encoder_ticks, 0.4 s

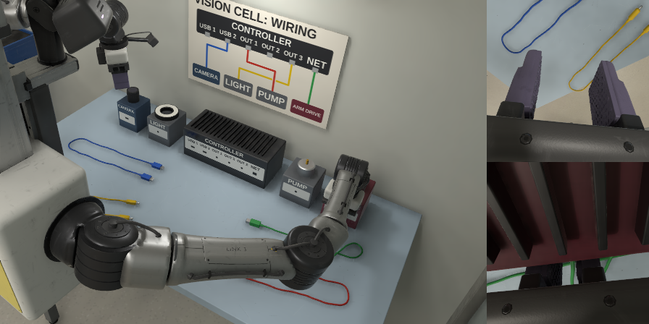R joints 72 48 -71 62 76 -86 7, 639 -451 55, 6 0 -100, 10 -100 0, 15. L joints 117 44 -97 111 111 -91 27, 467 183 308, 5 -4 -100, -63 -78 0, 46. Torso joints 317. Base. Camera -266 -672 968, 65 39 -65, 57 -82 8
2865,2589,1244,2751,2914,1069,2126,15,3382,2552,942,3307,3307,1009,2357,46,317,0,0,2048

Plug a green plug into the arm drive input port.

2863,2594,1245,2761,2916,1066,2128,0,3382,2553,942,3309,3307,1010,2358,46,317,0,0,2048
